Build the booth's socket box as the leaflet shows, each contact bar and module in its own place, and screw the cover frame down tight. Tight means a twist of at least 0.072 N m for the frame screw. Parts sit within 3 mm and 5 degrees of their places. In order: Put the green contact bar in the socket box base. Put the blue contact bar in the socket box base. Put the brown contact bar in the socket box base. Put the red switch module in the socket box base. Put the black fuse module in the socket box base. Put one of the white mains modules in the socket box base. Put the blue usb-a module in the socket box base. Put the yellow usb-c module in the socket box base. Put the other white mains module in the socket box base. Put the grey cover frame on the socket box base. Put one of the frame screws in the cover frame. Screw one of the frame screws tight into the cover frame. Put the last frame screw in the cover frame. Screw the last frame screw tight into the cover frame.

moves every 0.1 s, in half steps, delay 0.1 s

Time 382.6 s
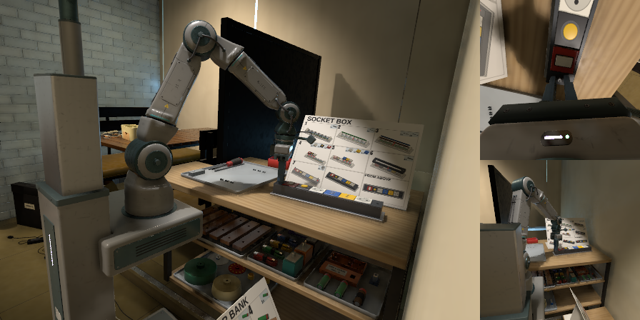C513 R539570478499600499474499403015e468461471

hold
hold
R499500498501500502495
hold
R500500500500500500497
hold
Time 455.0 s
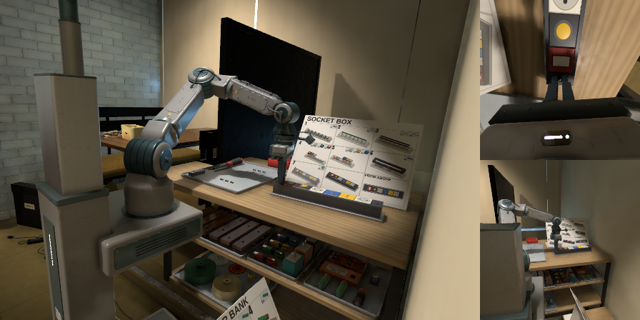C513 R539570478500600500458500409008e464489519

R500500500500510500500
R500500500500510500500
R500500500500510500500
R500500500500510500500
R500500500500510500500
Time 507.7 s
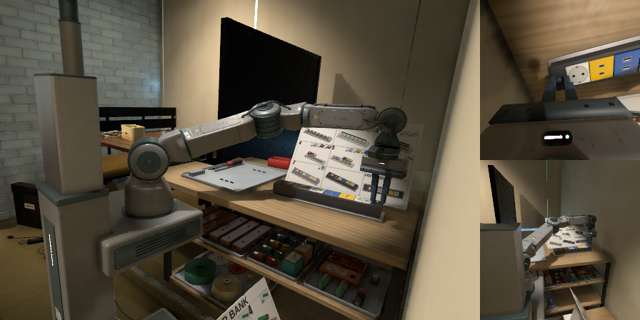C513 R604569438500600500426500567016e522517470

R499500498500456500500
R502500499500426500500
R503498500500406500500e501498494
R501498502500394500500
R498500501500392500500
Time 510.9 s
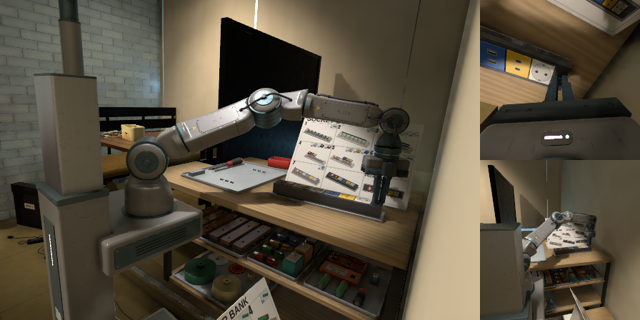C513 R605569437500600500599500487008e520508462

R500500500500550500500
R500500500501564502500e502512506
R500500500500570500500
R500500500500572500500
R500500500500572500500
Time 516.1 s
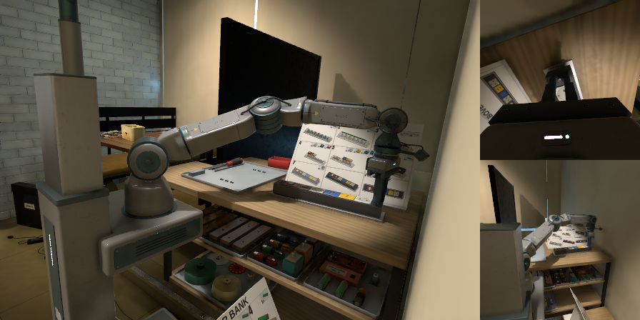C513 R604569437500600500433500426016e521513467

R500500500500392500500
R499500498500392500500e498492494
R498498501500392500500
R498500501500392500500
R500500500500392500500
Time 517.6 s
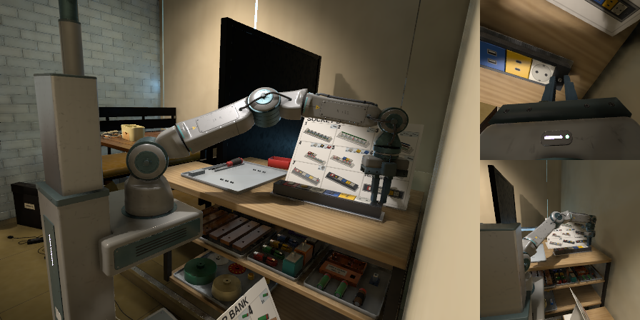C513 R604569437501600500599499488016e520507463

hold
hold
hold
hold
R500500500500514500500
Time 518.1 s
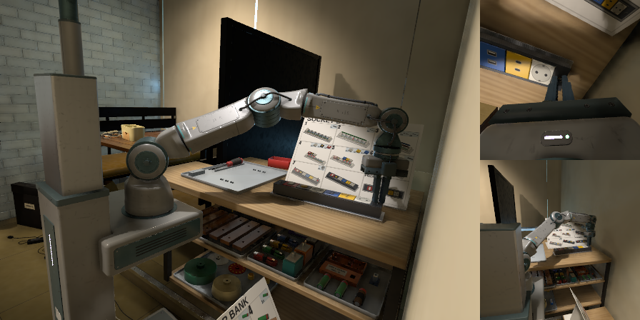C513 R605569437501600500599499487008e520507462

R500500500500530500500
R500500500500548500500
R500500500500562500500e504512509
R499500498500570500500
R499500498500572500500
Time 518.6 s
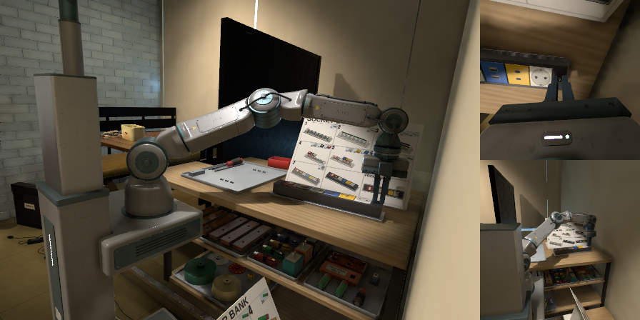C513 R605569437500600500591500458008e520508463

R499500498500572500500
R499500498501572502500
R499500498500572503500
R500500500500572500500
R501498502499572498500e502508513
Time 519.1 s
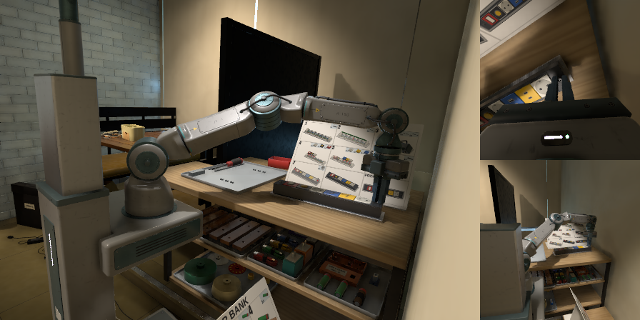C513 R604570437499600500549500413007e521510464

R500498500499572498500
R500498500500570500500
R500498500500570500500
R500498500500572500500
R502498499500572500500
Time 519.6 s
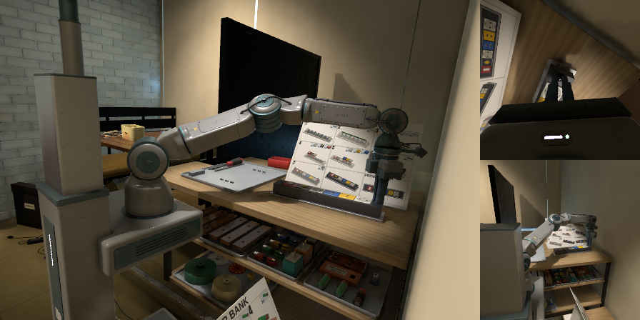C513 R604570437500600500489500401007e521512466

R502498499499572498500
R502498499499572498500e502510509
R500498497499572498500
R499498498500572500500
R497498500500572500500
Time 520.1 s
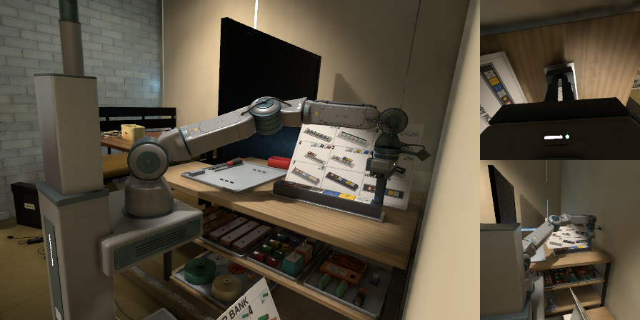C513 R604570437500600500433500426007e522514468

R498498501500572500500
R498498501500572500500
R498498501500572500500e504510505
R498498501500572500500
R498498501500570500500
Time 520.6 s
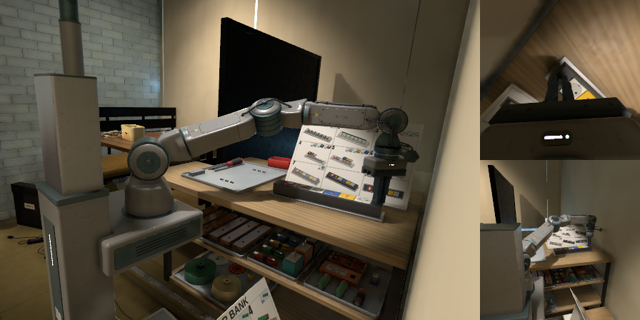C513 R604570437500600500402500480008e522515468

R500498500502570499500
R500498500502572499500
R500498500500572500500
R500500500500570500500e504510505
R500500500500558500500
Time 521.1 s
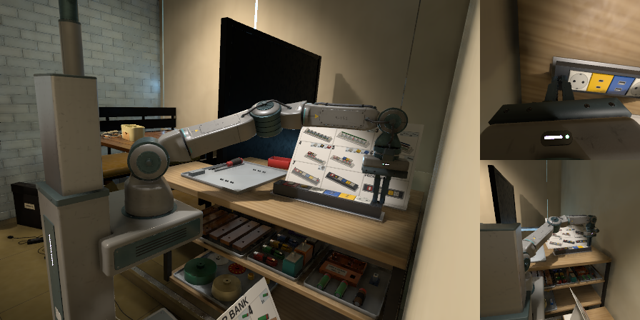C513 R604570437500600500409500541008e522516469

R500500500500542500500
R500500500500524500500
hold
hold
hold
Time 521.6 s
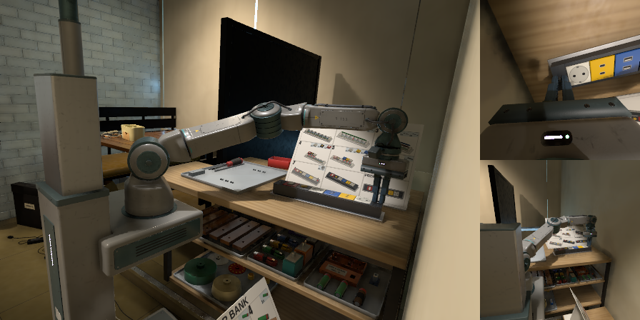C513 R604570437500600500426500568008e523517469

R500500500500500500514
R500500500500500500508
hold
hold
hold
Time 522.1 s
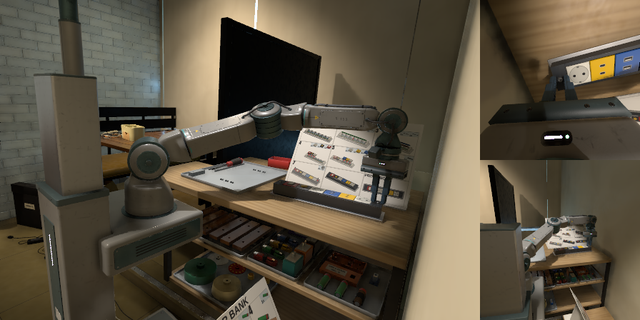C513 R604570437500600500426500568016e523517469

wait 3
R500498500500478500500
R500498500500454500500
R500498500500426500500
R498500501500406500500e498496501
R500500500500394500500
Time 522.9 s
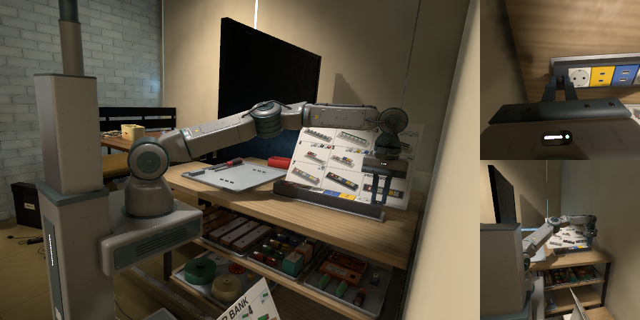C513 R604569437500600500410500545016e522516469

R500500500500392500500
R499498498500392500500
R497500500500392500500
R498500501500392500500e499494498
R500500500500392500500
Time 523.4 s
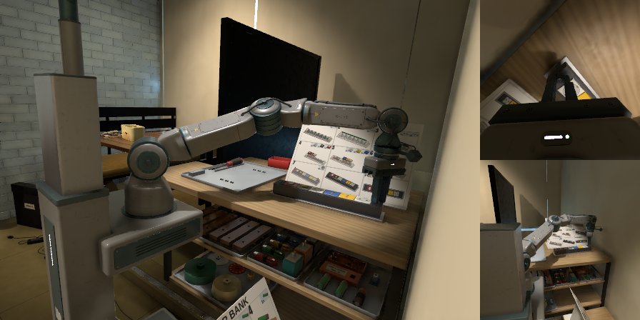C513 R604569437500600500411500455016e522514468

R500500500500392500500
R500498500500392500500
R500500500500392500500
R500500500500392500500e498494494
R500500500500392500500
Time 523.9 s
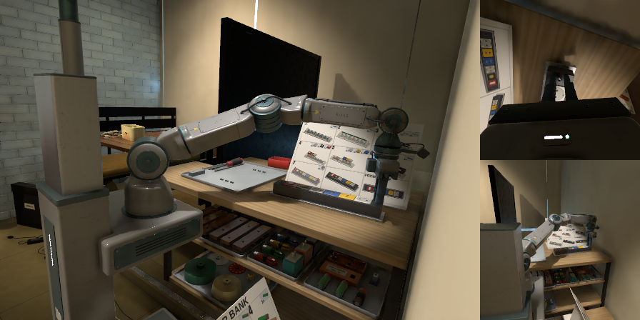C513 R604570437500600500483500401016e521511466

R500498500500392500500
R500498500500392500500
R500500500500392500500e495492494
R500500500499392498500
R500500500499394498500
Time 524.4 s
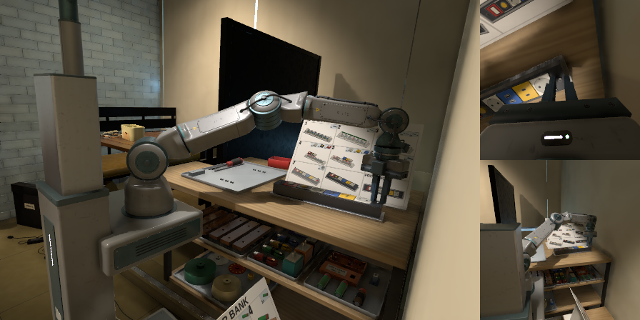C513 R604569437500600500569500428016e521509464

R500498500500412500500
R500500500500436500500
R500500500500464500500e501502502
hold
hold
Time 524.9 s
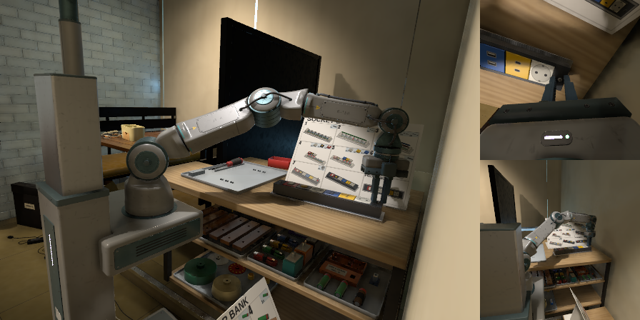C513 R604569437500600500599500486016e520507463

R500500500500502500484
hold
hold
hold
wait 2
R500500500500514500500
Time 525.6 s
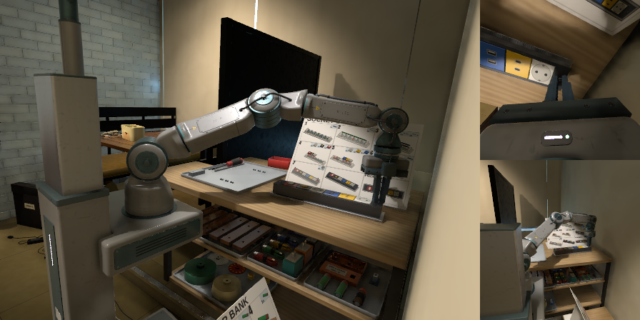C513 R605569437500600500599500487008e520508463

R498500501500530500500
R500500500500548500500
R500500500500562500500
R500500500500570500500
R500500500500572500500
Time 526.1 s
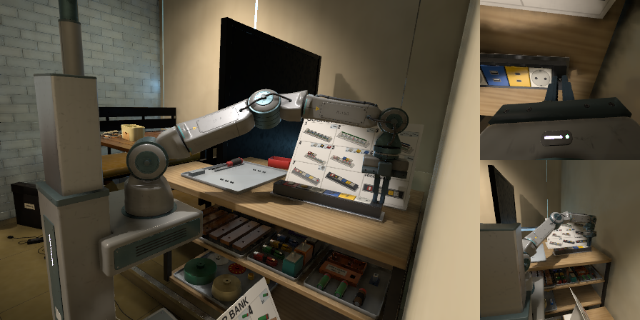C513 R604569437500600500588500453008e520509464

R500500500500572500500
R500500500500572500500
R500500500500572500500e504512509
R500500500500572500500
R500500500500572500500
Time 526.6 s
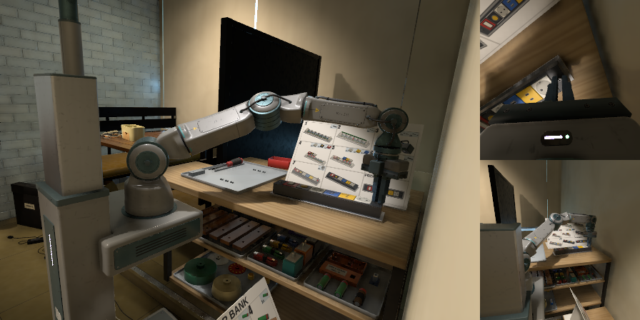C513 R604569437500600500543500410008e521510465

R500500500500572500500
R500500500500572500500
R500500500500572500500
R500500500500572500500
R500500500500572500500e503510508
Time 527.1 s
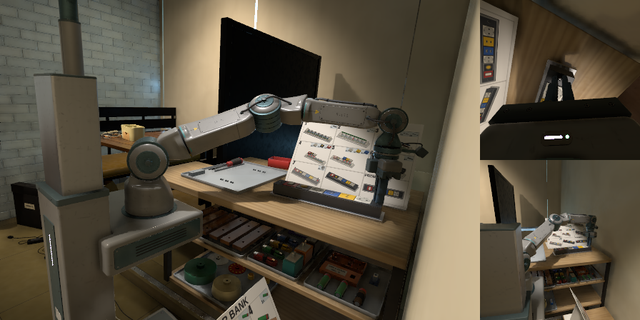C513 R604569437500600500482500402008e521512466

R500500500500570500500
R500500500500570500500
R499502498500572500500
R499500498500572500500
R499500498500560500500
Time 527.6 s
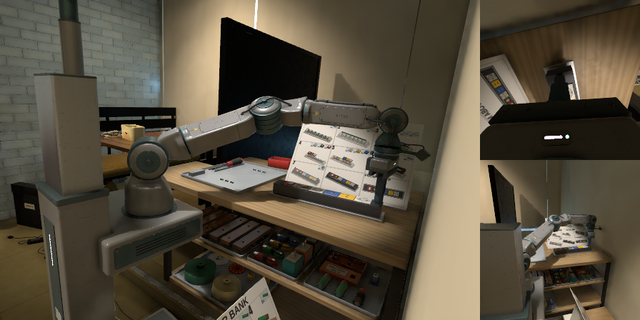C513 R604569437500600500428500430000e522513467

R500502500500532500500
hold
hold
R500498500500500500500
R500496500500496500518
R501496502500482500500
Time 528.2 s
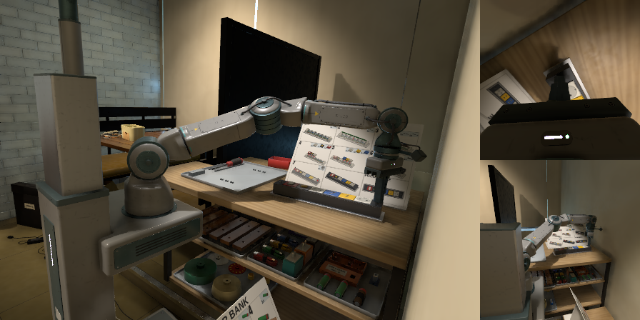C513 R604569437500600500415500447000e522513468

R501498502500462500500
R501500502500436500500
R500500500500416500500
R500498500500404500500
R500498500500402500500e499494496
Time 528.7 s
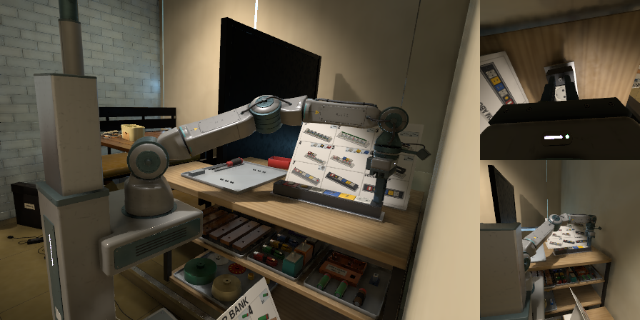C513 R604569437500600500437500423018e521512466

R500500500500404500500
R500502500500404500500
R500500500500404500500
R500498500500404500500
R500498500500404500500e498496494
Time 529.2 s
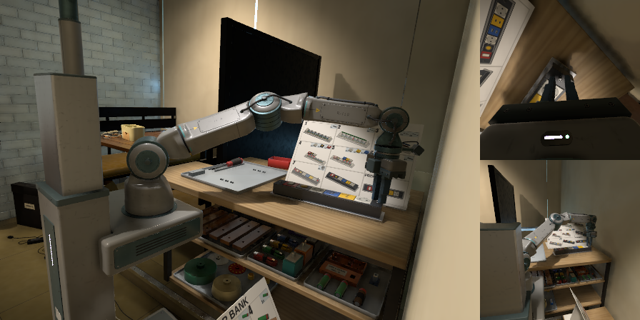C513 R605569437500600500523500403018e521510464

R500500500500406500500
R500500500500422500500
R500500500500442500500
R499500498499468498500
hold
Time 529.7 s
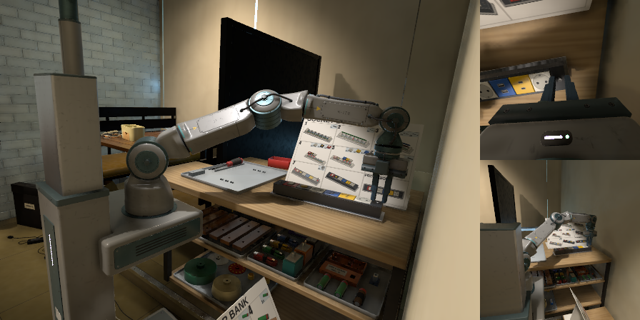C513 R605569437500600500581500442018e521509463

hold
hold
R502500499500496500497
R500500500500488500500
R500502500500480500500
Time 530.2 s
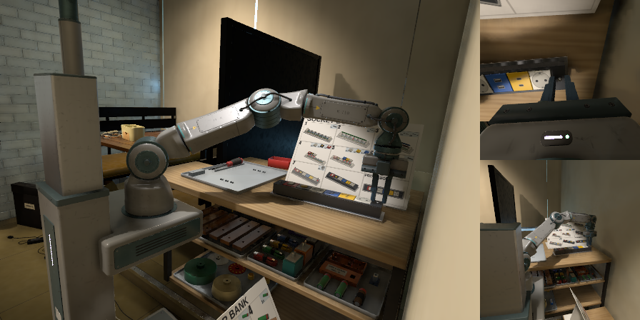C513 R605569437500600500585500447017e520508463

R500502500500474500500
R500502500500468500500
R500502500500466500500
R500502500500466500500
R499502498500470500500
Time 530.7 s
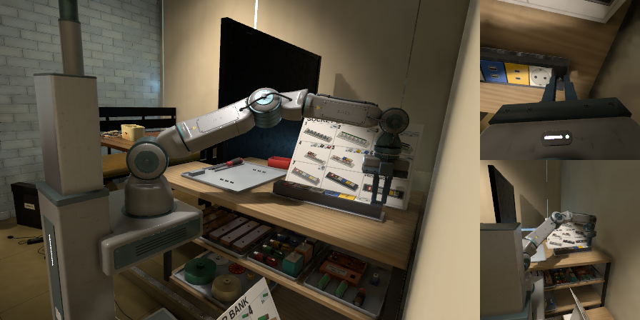C513 R605570437500600500595500468015e520507462

R499500498500476500500
R498500501500482500500
hold
R500502500
hold
